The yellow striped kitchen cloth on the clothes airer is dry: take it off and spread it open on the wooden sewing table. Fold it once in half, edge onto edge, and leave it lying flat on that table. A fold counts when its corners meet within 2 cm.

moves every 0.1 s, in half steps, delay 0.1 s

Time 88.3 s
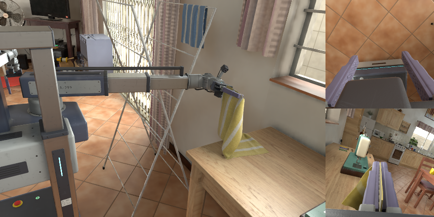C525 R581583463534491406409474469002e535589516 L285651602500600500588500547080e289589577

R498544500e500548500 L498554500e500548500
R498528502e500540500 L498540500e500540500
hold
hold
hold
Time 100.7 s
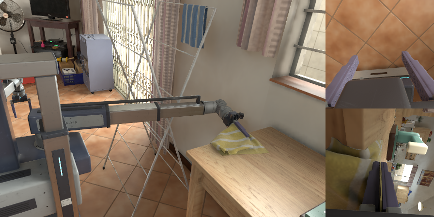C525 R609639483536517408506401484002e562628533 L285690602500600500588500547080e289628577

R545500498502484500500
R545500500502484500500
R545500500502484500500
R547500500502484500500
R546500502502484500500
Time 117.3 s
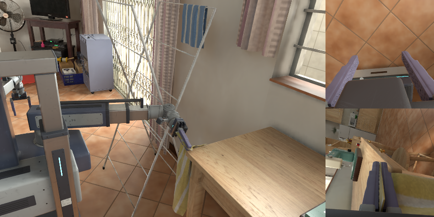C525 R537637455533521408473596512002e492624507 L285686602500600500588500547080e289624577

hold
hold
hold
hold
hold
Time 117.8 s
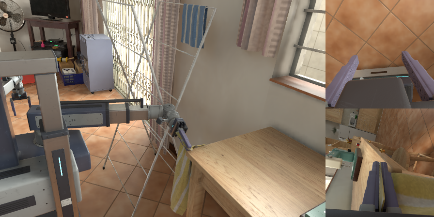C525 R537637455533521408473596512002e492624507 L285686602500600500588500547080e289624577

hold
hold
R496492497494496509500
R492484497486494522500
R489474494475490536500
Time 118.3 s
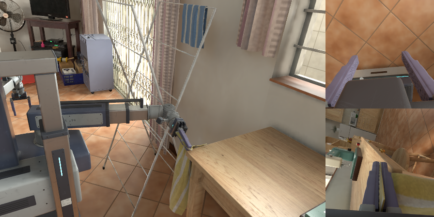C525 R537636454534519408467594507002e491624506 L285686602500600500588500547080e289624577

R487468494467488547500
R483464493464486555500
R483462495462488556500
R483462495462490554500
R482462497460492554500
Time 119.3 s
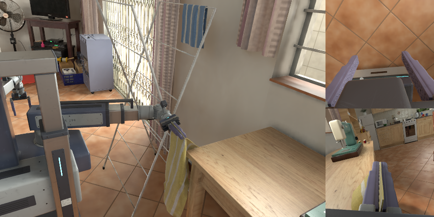C525 R529620452540494408411520460002e479624504 L285686602500600500588500547080e289624577

R480464500460502552500
R484470501466502543500
R487476502474502532500
R492486501485502518500
hold
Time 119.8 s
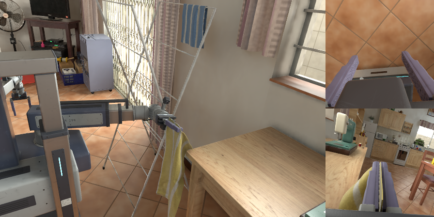C525 R526614453542484411410480461002e475624503 L285686602500600500588500547080e289624577

hold
R498498500500500500500
hold
hold
R498496500
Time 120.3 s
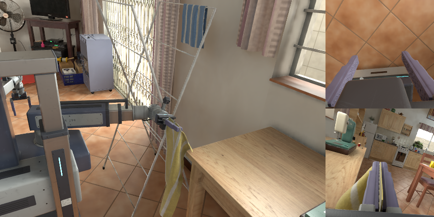C525 R525614453542484411410479462002e475624503 L285686602500600500588500547080e289624577

R498490500e502494500 L498492500e500494500
R498484500e502486500 L500484500e500486500
R500474500e502476500 L500474500e500476500
R500468500e502470500 L500468500e500470500
R498458500e502462500 L498460500e500462500
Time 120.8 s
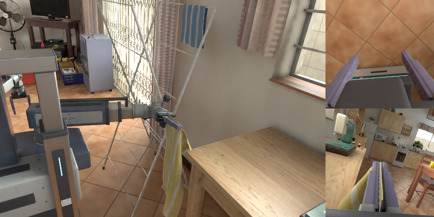C525 R526610453542484411410479462002e475620503 L285682602500600500588500547080e289620577

R498452500e500456500 L498454500e500456500
R498444500e500452500 L498446500e500452500
R498440500e502452500 L498440500e500452500
R498436500e502452500 L498436500e500452500
R498438500e502452500 L498436500e500452500
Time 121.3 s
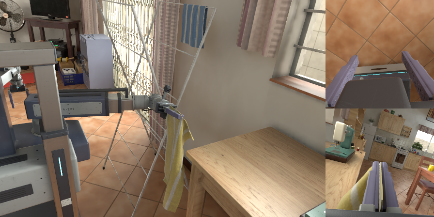C525 R525598452542483411410479462002e475608503 L285671602500600500588500547080e289608577

R498442500e502452500 L500438500e500452500
R498444500e502452500 L500436500e500452500
R498444500e502452500 L500438500e500452500
R498442500e502452500 L498436500e500452500
R498442500e502452500 L498436500e500452500
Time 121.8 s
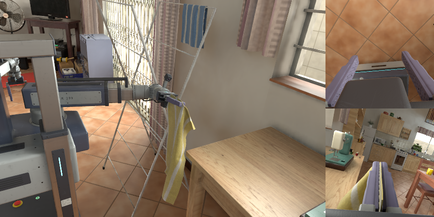C525 R526585452542483411410479462002e475595503 L285658602500600500588500547080e289595577

R498442500e502452500 L498436500e500452500
R498442500e502452500 L498436500e500452500
R498446500e502452500 L498438500e500452500
R498444500e502450500 L500438500e500450500
R498444502e502452500 L500438500e500452500
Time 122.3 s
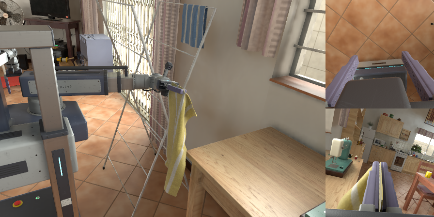C525 R526573452542483411410479462002e475583503 L285646602500600500588500547080e289583577

R498442502e502450500 L500436500e500450500
R498442500e502450500 L498436500e500450500
R498442500e502452500 L498436500e500452500
R498442500e502452500 L498436500e500452500
R498444500e502452500 L498436500e500452500
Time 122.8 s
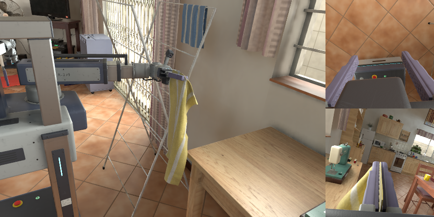C525 R526560453542483411410479462002e475570503 L285633602500600500588500547080e289570577

R498444500e502452500 L498438500e500452500
R498444500e502452500 L498436500e500452500
R498444500e502450500 L498436500e500450500
R498444500e502452500 L498436500e500452500
R498444500e502452500 L498438502e500452500
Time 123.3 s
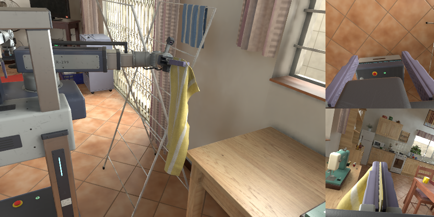C525 R526547452542483411410479462002e475558503 L285621602500600500588500547080e289558577

R498442500e502452500 L498436502e500452500
R498442500e502452500 L498436500e500452500
R498444500e502452500 L500438500e500452498
R498444500e502452500 L500438500e500452500
R498446500e500452500 L500440500e500452500
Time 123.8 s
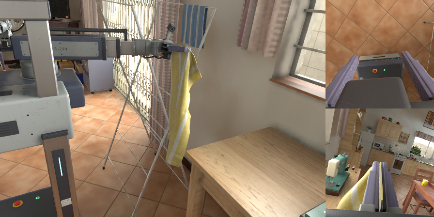C525 R526535452542483411410479462002e475545503 L285608602500600500588500547080e289545577

R498450500e500452502 L498444500e500452500
R498458500e500454502 L498452500e500454500
R496468501e500464502 L498464500e500464500
R496478501e500478502 L498478500e500478500
R498486500e500488500 L498488500e500488500
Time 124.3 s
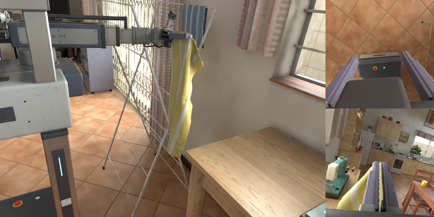C525 R525526453542484411410479461002e475536503 L285598602500600500588500547080e289536577

hold
R498496500
hold
hold
hold
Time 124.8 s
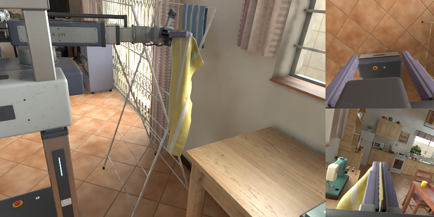C525 R526526453542484411410479462002e475535503 L285598602500600500588500547080e289535577

hold
hold
hold
hold
hold
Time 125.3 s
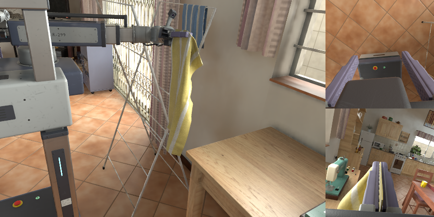C525 R526526453542484411410479462002e475535503 L285598602500600500588500547080e289535577

hold
hold
hold
hold
hold
hold
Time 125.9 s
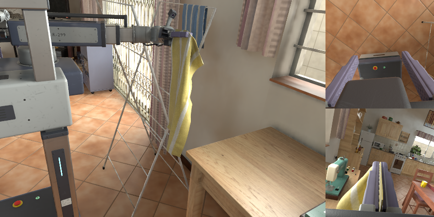C525 R526526453542484411410479462002e475535503 L285598602500600500588500547080e289535577

R517498505
R541498509500498500500
R570496516500496502500
R590496522500492502500
R601496526500492502500
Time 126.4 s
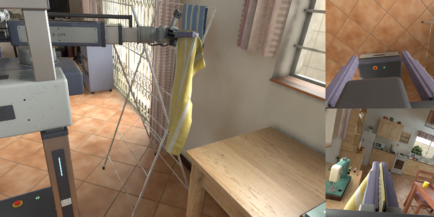C525 R535526455543484411411479460002e485535505 L285598602500600500588500547080e289535577

R603496528500492502500
R601496528500492502500
R601496528500490502500
R601496526500490500500
R601496526500490500500
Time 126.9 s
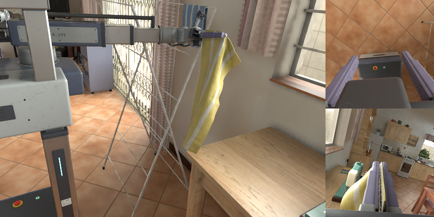C525 R561526462549484415414478454002e507535510 L285598602500600500588500547080e289535577

R601496528498492502500
R601496528498492502500
R600496530498490502500
R600496530500490500500
R600496530498490502500
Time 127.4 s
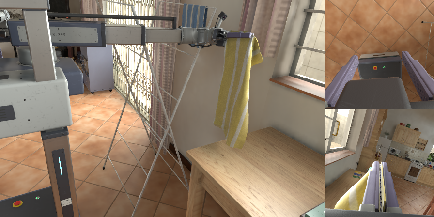C525 R587525469556484418418476449002e529535515 L285598602500600500588500547080e289535577

R599494527498490502500
R597494527498490502500
R589496526500492500500
R573496523500494500500
R558496518500494500500
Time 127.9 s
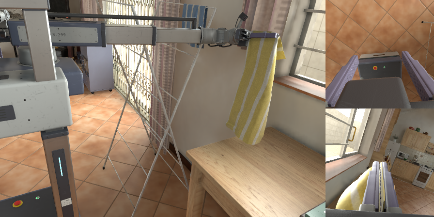C525 R611525475561484423421475443002e549535519 L285598602500600500588500547080e289535577

R538496513
R523496508500496500500
hold
hold
hold
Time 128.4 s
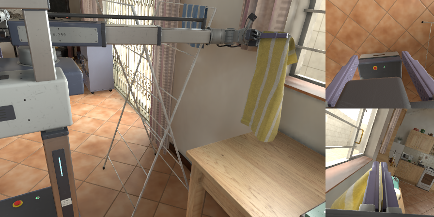C525 R618525478563484424423475441002e554535520 L285598602500600500588500547080e289535577

R498496500
hold
hold
hold
hold
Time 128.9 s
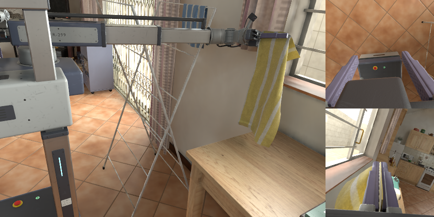C525 R618525478563484424423475441002e554535520 L285598602500600500588500547080e289535577

hold
hold
hold
hold
hold
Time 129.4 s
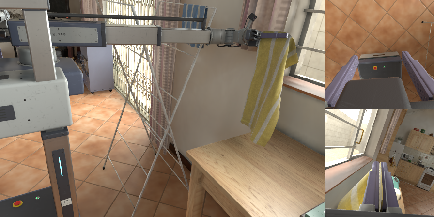C525 R618525478563484424423475441002e554535520 L285598602500600500588500547080e289535577

hold
hold
hold
hold
hold
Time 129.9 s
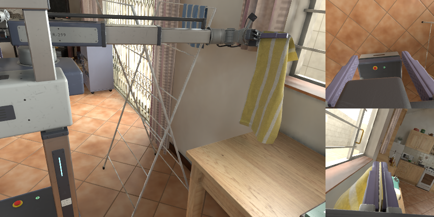C525 R618525478563484424423475441002e554535520 L285598602500600500588500547080e289535577

hold
hold
hold
hold
hold
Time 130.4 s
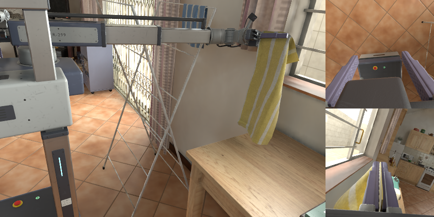C525 R618525478563484424423475441002e554535520 L285598602500600500588500547080e289535577

hold
hold
hold
hold
hold
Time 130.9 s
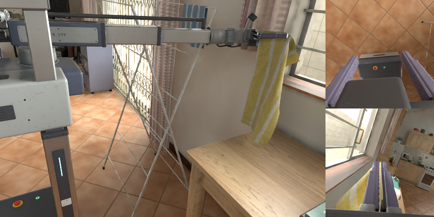C525 R618525478563484424423475441002e554535520 L285598602500600500588500547080e289535577

hold
hold
hold
hold
hold
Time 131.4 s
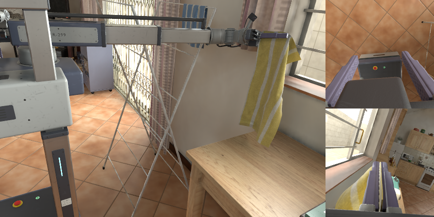C525 R618525478563484424423475441002e554535520 L285598602500600500588500547080e289535577

hold
hold
hold
hold
hold
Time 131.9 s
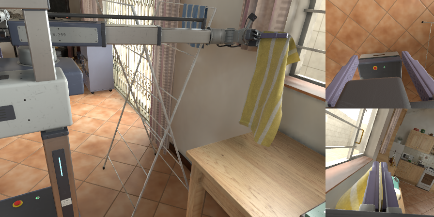C525 R618525478563484424423475441002e554535520 L285598602500600500588500547080e289535577

hold
hold
hold
R498506500e502510500 L498510500e500510500
R498522500e502526500 L498526500e500526500
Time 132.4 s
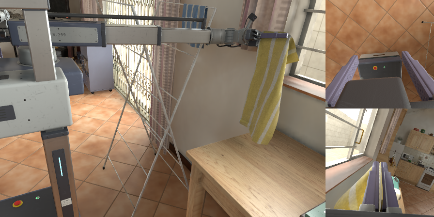C525 R618525478563484424423475441002e554535520 L285598602500600500588500547080e289535577

R498540500e500542500 L498544500e500542500
R496548499e500548502 L498552502e500548500
R496548499e500550500 L498552502e500550500
R498536502e502542500 L498540500e500542500
R498518502e502524500 L498522500e500524500
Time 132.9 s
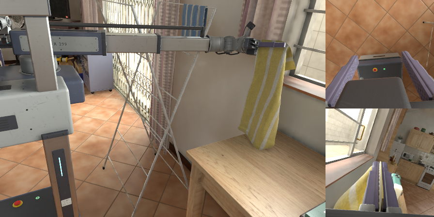C525 R618536478563484424423475441002e554547520 L285608602500600500588500547080e289547577

L498506500
hold
hold
R498496500
hold
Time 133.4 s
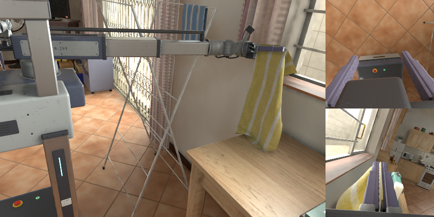C525 R618538478563484424423475441002e554547520 L285610602500600500588500547080e289547577

hold
R486504485504510503500
R476514474505522505500
R471518469507528507500
R472518473507526505500
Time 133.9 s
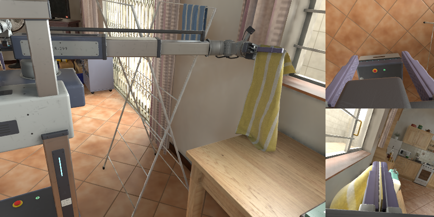C525 R616540475557487419419474448002e556547520 L285610602500600500588500547080e289547577

R479510482506518503500
hold
hold
hold
R498496500
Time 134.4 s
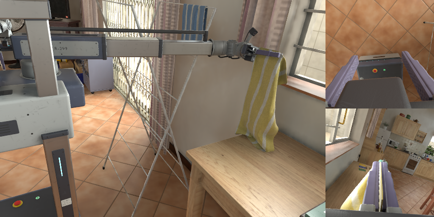C525 R613542472548491413414474455002e558547521 L285610602500600500588500547080e289547577

hold
hold
hold
hold
hold
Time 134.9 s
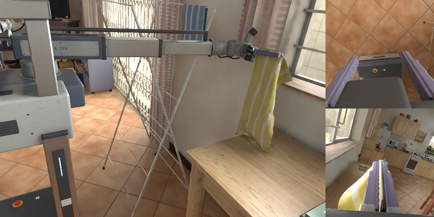C525 R613542471548491413414474455002e558547520 L285610602500600500588500547080e289547577

hold
hold
R498500500e502506500 L498506500e500506500
R498514500e502520500 L498520500e500520500
R498532500e502536500 L498536500e500536500
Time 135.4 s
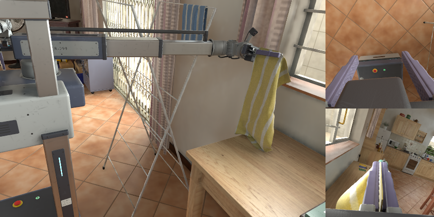C525 R613543471548490413414474455002e558549520 L285611602500600500588500547080e289549577

R498540500e502544500 L498544500e500544500
R498536500e502540500 L498540500e500540500
R498520500e502526500 L498524500e500526500
hold
R496496499
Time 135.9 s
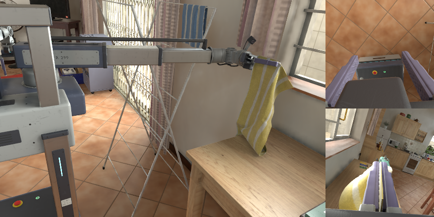C525 R613551471548490413414474455002e558557520 L285619602500600500588500547080e289557577

hold
hold
hold
hold
hold
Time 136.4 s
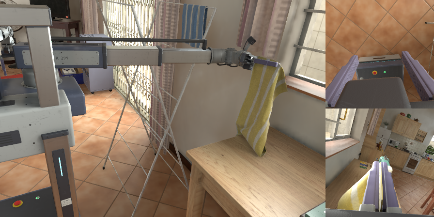C525 R613551471548490413414474455002e558556520 L285619602500600500588500547080e289556577

R485494495500504500500
R467494490500510500500
R446494482498514500500
R435494478498518500500
R439492479498518500500
